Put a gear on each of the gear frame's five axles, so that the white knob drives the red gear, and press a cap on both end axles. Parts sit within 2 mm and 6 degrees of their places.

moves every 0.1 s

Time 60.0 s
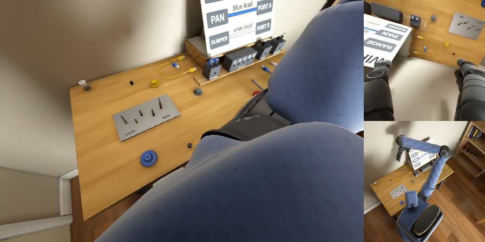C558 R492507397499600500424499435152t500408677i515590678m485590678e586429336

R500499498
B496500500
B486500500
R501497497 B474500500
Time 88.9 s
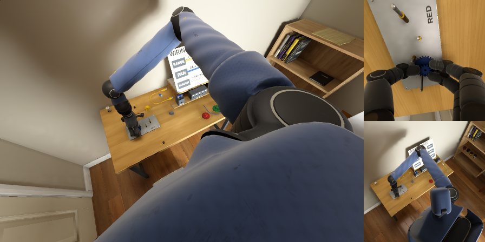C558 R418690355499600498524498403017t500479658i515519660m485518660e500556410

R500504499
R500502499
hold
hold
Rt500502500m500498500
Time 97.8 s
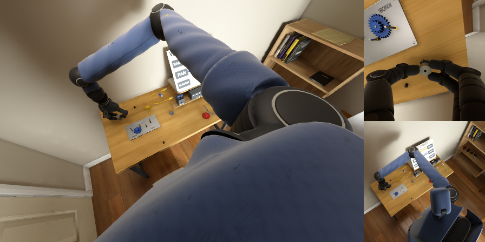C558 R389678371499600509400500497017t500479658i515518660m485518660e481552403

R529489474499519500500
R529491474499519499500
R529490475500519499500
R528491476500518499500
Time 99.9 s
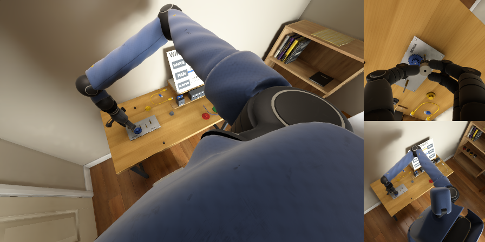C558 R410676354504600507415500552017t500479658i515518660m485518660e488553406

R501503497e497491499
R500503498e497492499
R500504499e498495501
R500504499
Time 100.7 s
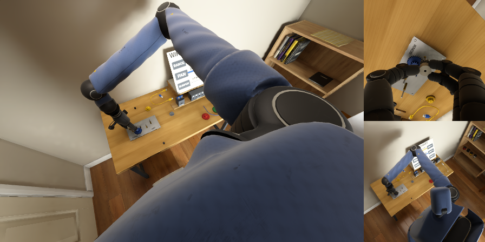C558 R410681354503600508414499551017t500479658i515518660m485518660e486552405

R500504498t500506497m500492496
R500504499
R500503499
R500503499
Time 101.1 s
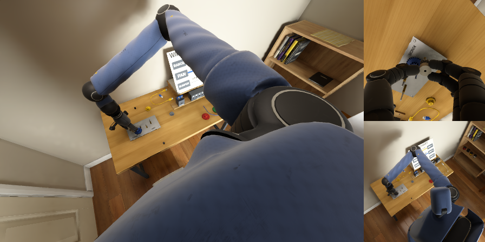C558 R410683354503600508414499551017t500479658i515518660m485518660e486553405

R500504498
R500504498
R500504499
R500504499
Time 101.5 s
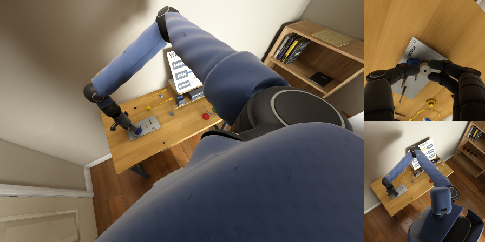C558 R410686354503600508414499551017t500479658i515518660m485518660e486555405

R500504498
R500504498
R500504499
R500504499
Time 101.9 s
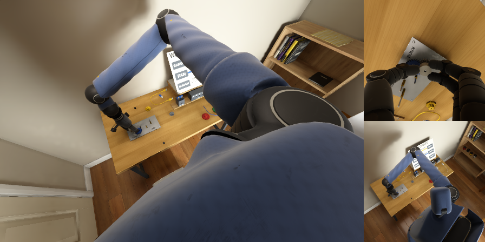C558 R410688353503600508414499551017t500479658i515518660m485518660e486557405

R500504499
R500504499
R500502498
R500500498
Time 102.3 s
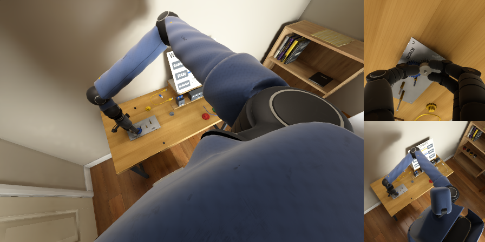C558 R410690353503600508414499551017t500479658i515518660m485518660e486558404

hold
R500499499
hold
Rt500503499i500497499m500496498
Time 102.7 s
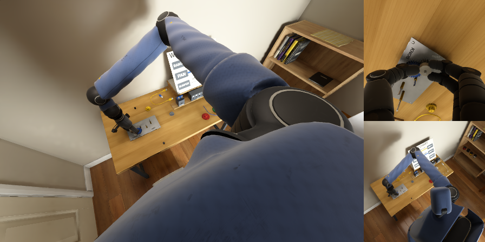C558 R410690354503600508414499551017t500479658i515518660m485518660e486558404

Rt500500501i500499500m500499500
Rt500498500i500502500m500502500
Rt500497500i500503500m500503500
Rt500496500i500504500m500504500
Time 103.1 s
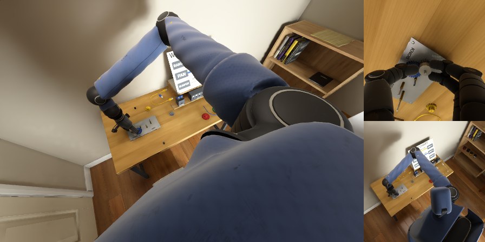C558 R410690354503600508414499551022t500476659i515520660m485520661e486558404

Rt500492501i500509500m500508500
Rt500495500
Ri500505500
Rt500500499
hold
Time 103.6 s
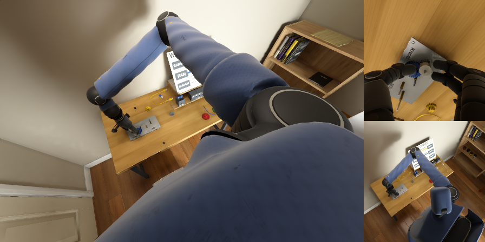C558 R410690354503600508414499551034t500471658i515527660m485528661e486558405

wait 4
R500490498t500502500i500499499m500498499
R501482500t500504499i500497498m500497498
R504478510500499500500t500502500i500499499m500499499
R508479521t500503499i500497499m500497499
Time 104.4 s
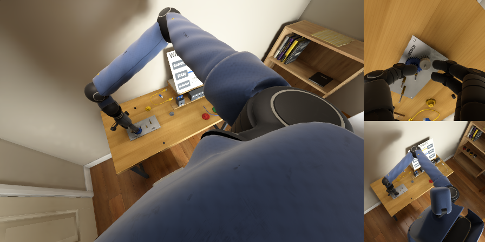C558 R411684355503600508414498551030t500474658i515526659m485526659e488555406

R512487533499499501500t500505498i500496499m500496499
R515497540498498501500t500506498i500495499m500495499
R517503544498498501500t500500501i500499501m500499501
R516505543499498501500t500499501i500500501m500500501e537500510
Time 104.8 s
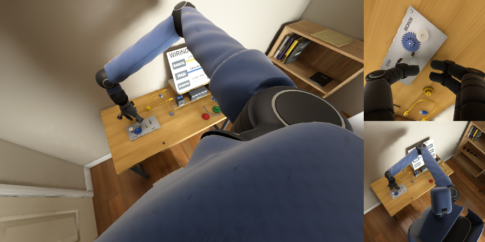C558 R417682372501600506413498549021t500478656i515522658m485522659e504553411

R516505543499498501500t500497502i500502501m500502501e534500508
R516505542499498501500i500501501
R517505544499498502500e532501507
R517507542499498502500
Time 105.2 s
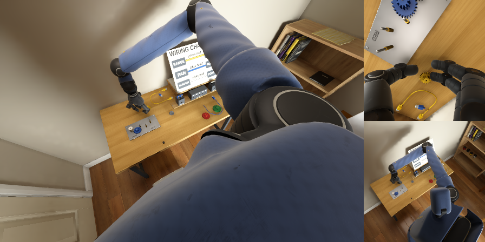C558 R424682392499600504411498546026t500475658i515524660m485524660e518549414

R514506537499498501500
R511506529499498501500
R507507517499498501500
R503508507
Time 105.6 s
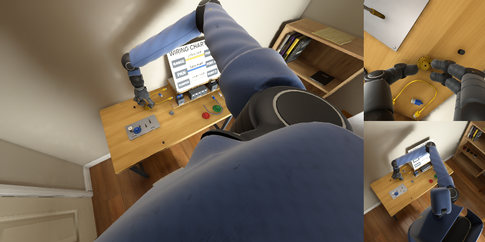C558 R428686405498600501410497543026t500475658i515524660m485524660e527551415

R501505501501499501500
hold
R500498498500500500500
R500498498
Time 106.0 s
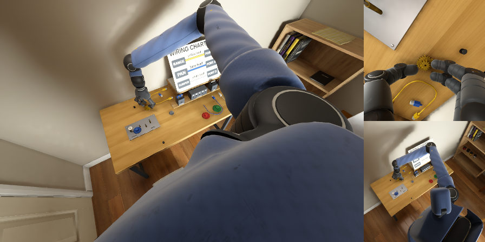C558 R428687406497600501409497542026t500475658i515524660m485524660e527552415

hold
hold
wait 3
R500504499
R499509499
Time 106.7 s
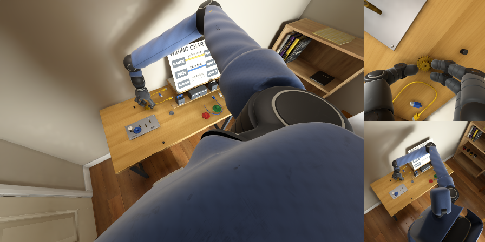C558 R428688406497600501409497542026t500475658i515524660m485524660e527552415

R499511499
R499509500
R500508499
R500505498
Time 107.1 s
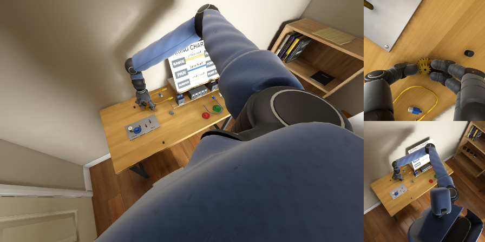C558 R428693406497600501409497542026t500475658i515524660m485524660e526556415

R500502499
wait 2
Rt500504500i500496500m500496500
Rt500505500i500495500
Ri500495500m500495500
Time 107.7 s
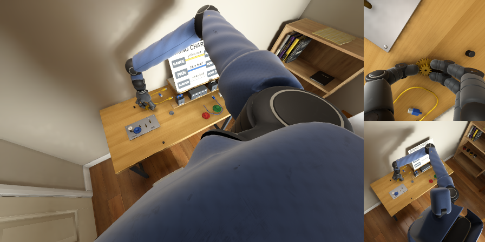C558 R428694406497600501409497542023t500477658i515522660m485523660e526556415

Rt500503500i500495500m500495500
Rt500499500i500499499m500499500
Rt500501499i500498499m500499499
Rt500503498i500497498m500498498
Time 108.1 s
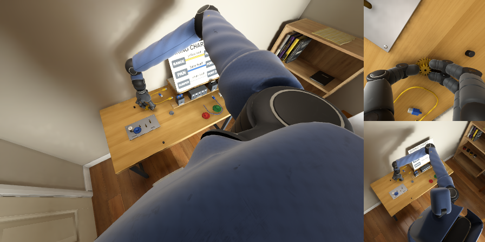C558 R428694406497600501409497542019t500478659i515519660m485520660e526556415

hold
Rt500505498i500496498m500497499
hold
hold
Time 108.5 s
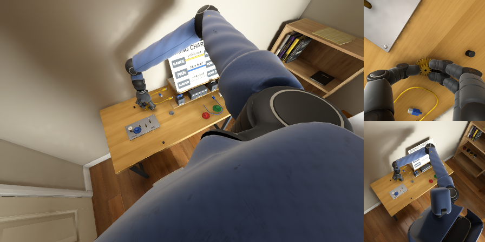C558 R428694406497600501409497542017t500480658i515519660m485520660e526556415

R500491498m500496499
R500484497
R499476493e502488501
R497472485500501500500e500485500
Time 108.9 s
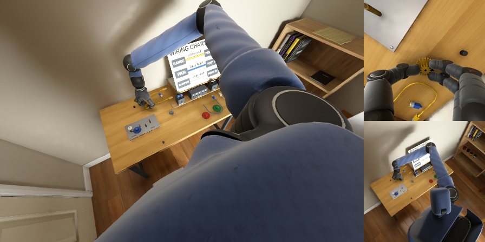C558 R428685404497600501410496543017t500480658i515519660m485519660e527551415

R495473472
R493478461500501500500
R494485454
R493485454500502500500e483495499
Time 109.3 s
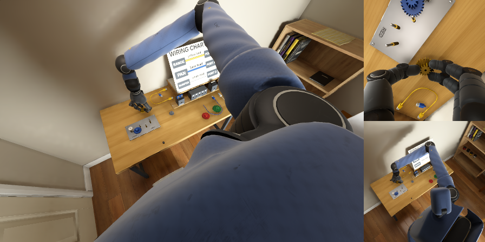C558 R426679388496600502410496544017t500480658i515519660m485519660e524550415

R492487454
R492488453500501499500
R493492453500501499500
R493498456499502500500
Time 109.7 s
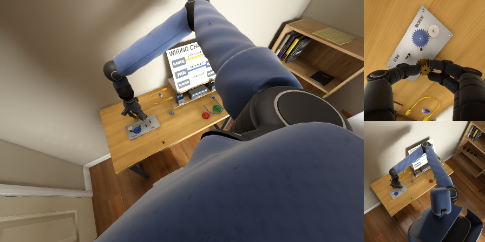C558 R423674368497600502411496546017t500480658i515519660m485519660e515548414

R496510471e485509497
R499518486500501500500e491511498
R500515495500501500500e497511499
R500508499e502509500
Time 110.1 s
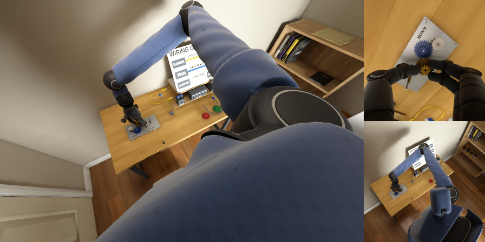C558 R422681362497600502412496548017t500480658i515519660m485519660e509552412

R500503499
hold
hold
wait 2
R500499499
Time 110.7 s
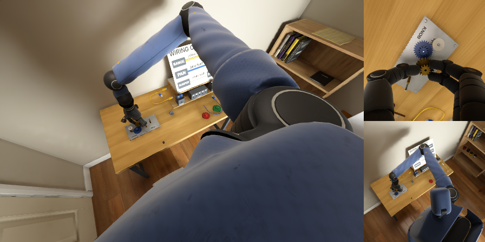C558 R422681362497600502412496548017t500480658i515519660m485519660e509553413

hold
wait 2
R500500499501499499500
R500502499502498498500
R500503499502498499500
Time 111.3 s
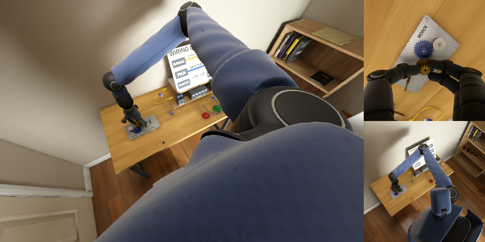C558 R422682362498600503411497546017t500480658i515519660m485519660e508553412

R500504499
R501504498
R501504498
R500504499
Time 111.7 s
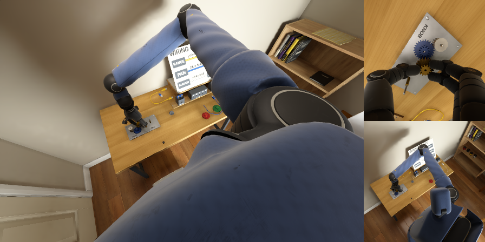C558 R422684362498600504411496546017t500480658i515519660m485519660e507554412

R500504499
R500504499
R500504499
R500504499
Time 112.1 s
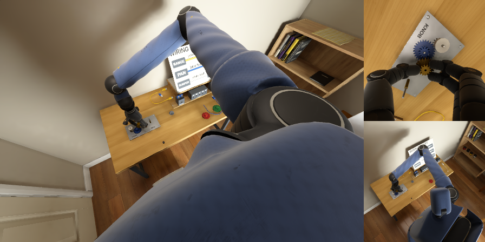C558 R422687363498600504411497546017t500480658i515519660m485519660e507556412

R500504499
R500503499
R500503499
hold
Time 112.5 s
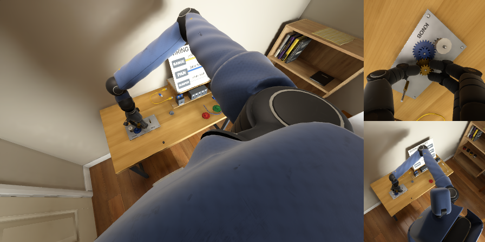C558 R422689363498600504411496546016t500480658i515519660m485519660e507558412

R500500499
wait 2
Rt500502500i500498500m500498499
Rt500499500i500499500m500499500
Rt500498500i500502500m500502500
Rt500497500i500503500m500503500
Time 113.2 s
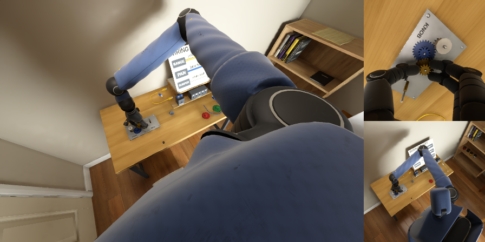C558 R422689363498600504411496546019t500478658i515519660m485519660e507558412

Rt500497500i500504500m500504500
hold
hold
hold
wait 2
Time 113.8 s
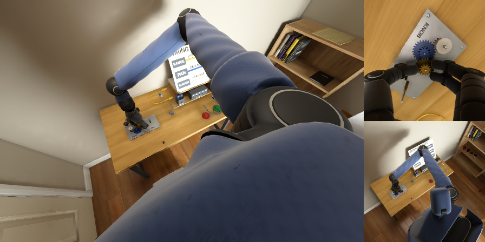C558 R422689363498600504411496546025t500475658i515523660m485523660e507558412

R500489498t500498500i500502500m500502500
R500478499e502486501
R502467500e505476502
R508461501
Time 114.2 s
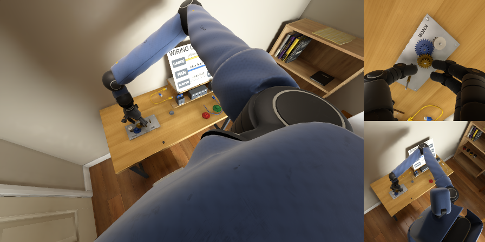C558 R423678363497600504411496546029t500474658i515525660m485525660e508551412

R524466505
R540478510
R549491513499499499500
R552499514499498499500e556497505
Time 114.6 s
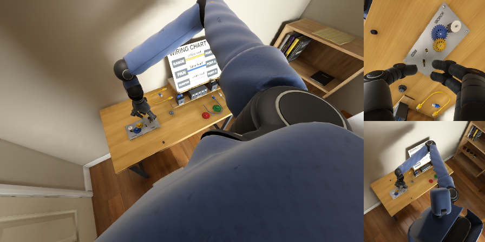C558 R438670367497600504411496545029t500474658i515525660m485525660e526545416

R551503513500498499500
R550503512500498499500
R551505512500497499500
R551504513500497500500e564504494
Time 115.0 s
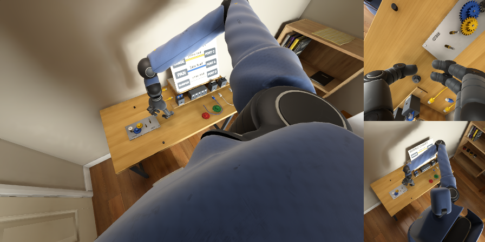C558 R463674375498600503409496541029t500474658i515525660m485525660e551547416

R552504513500498500500e564502491
R552504513500498500500e564501488
R551504512499497499500
R550504512499497499500
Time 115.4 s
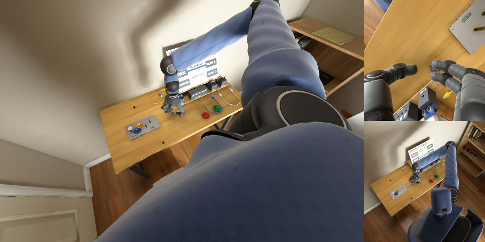C558 R486676381497600502407497537029t500474658i515525660m485525660e578547411

R551504513500497500500
R551504513500498500500
R551504512500498499500
R551504513500497499500e556501470
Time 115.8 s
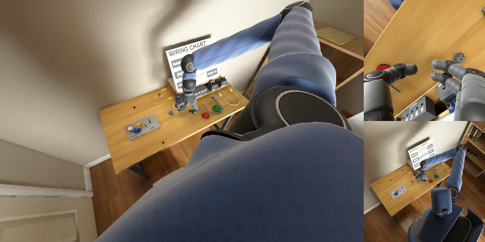C558 R505678387497600502406497534029t500474658i515525660m485525660e605550399

R551504513500497500500
R550504513500498500500
R551504513500498500500
R551504513500497500500
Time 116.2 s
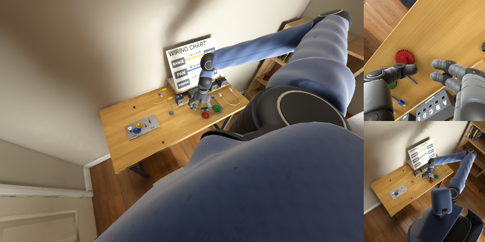C558 R528680394496600501405496530029t500474658i515525660m485525660e629551384

R551504513
R550504513500498499500
R551504513500497499500
R549504513500497500500e531504462
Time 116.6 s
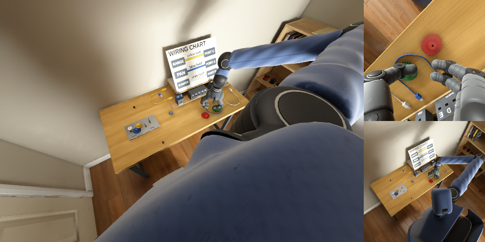C558 R550682401496600501404496526029t500474658i515525660m485525660e646552367

R543505511501498500500e525506467
R535505508501498499500
R522506505500498499500
R509507502
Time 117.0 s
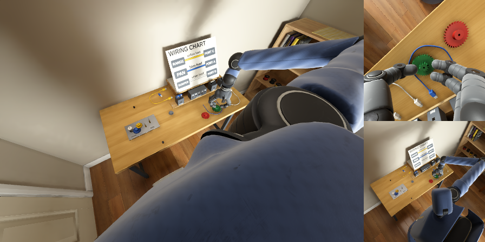C558 R565685405496600500403496523029t500474658i515525660m485525660e654554356

R502505500
hold
R500498498
hold
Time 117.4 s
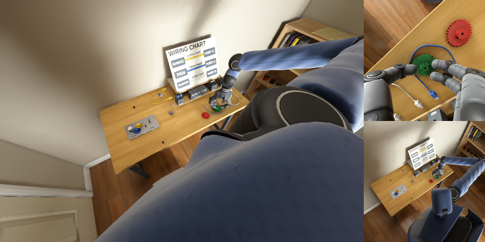C558 R566687406497600501403497523029t500474658i515525660m485525660e654554356

hold
hold
hold
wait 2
R500503502
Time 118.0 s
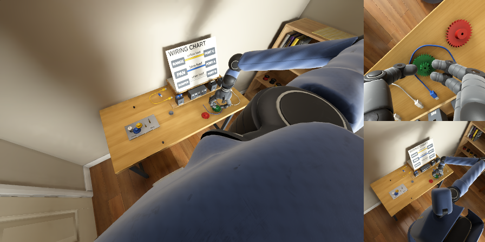C558 R566687406497600501403497523029t500474658i515525660m485525660e654554357

R501508505
R500511505
R500511502
R500509500
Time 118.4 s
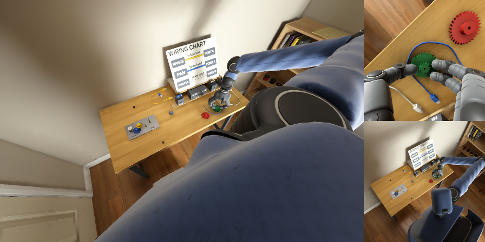C558 R566692408497600500403497523029t500474658i515525660m485525660e651553360

R500506499
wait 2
R500499498
hold
Rt500505501i500496500m500496500
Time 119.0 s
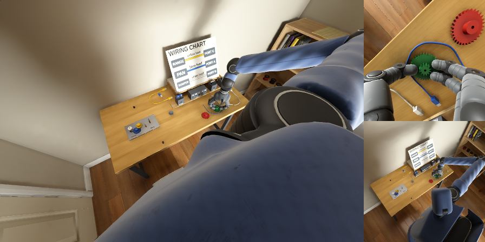C558 R566694408497600501403497523029t500474658i515525660m485525660e651553361

Ri500495500m500495500
Rt500505501i500495500m500495500
Rt500503500i500495500m500495500
Rt500498500i500495500m500499500
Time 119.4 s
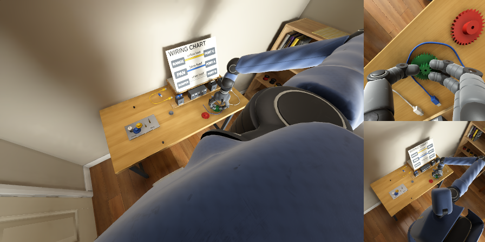C558 R566694408497600501403497523019t500478659i515519661m485520661e651553361

Ri500498500
Rt500500499i500499499m500498499
R500499499t500503498i500499498m500497498
Rt500502499i500500499m500498499
Rt500502499i500499499m500498499
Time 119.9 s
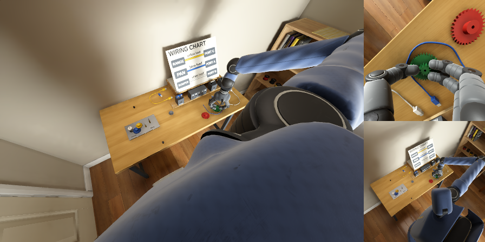C558 R566694408497600501403497523018t500478658i515519660m485519660e651553361

hold
Rt500503499i500498499m500497499
hold
R500497499
R500491499i500497499
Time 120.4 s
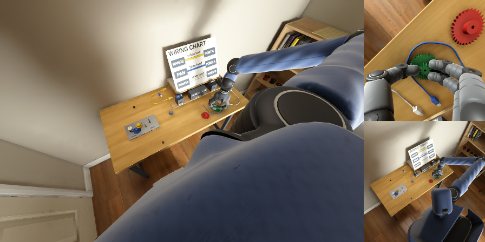C558 R566694408497600501403497523018t500478658i515519659m485519660e651553360

R497485498m500497499
R486481494t500503499
R474481491
R463484487t500504499
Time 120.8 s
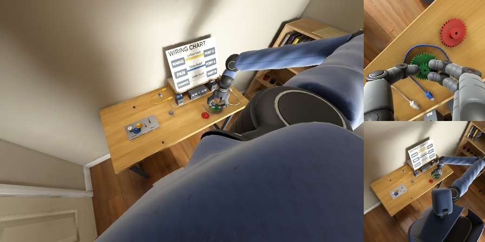C558 R560687406496600501403496523017t500478658i515518659m485518660e650553361

R455488485i500497499m500496499
R452491484500499500500
R452492484t500504499i500496499
R453491483500499500500
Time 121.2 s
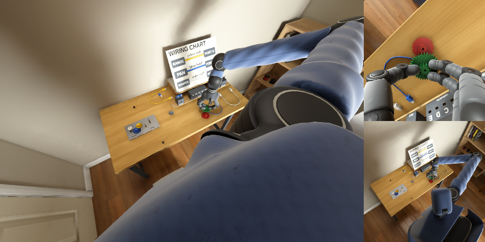C558 R540683399497600501403497522017t500479658i515518660m485518660e639552375

R453491483500498500500e465496534
R452492483e460493535
R451492484500498501500
R453492484
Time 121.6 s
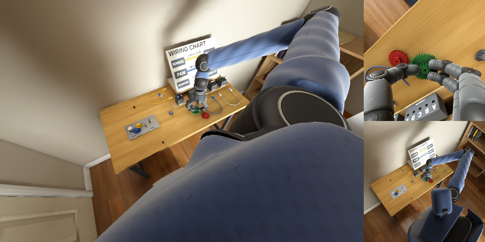C558 R520680392497600501402497520017t500479658i515518660m485518660e620550390

R453492483500499500500
R452492483500498500500e451495530
R452492483e450495527
R452492484499498501500e452496524
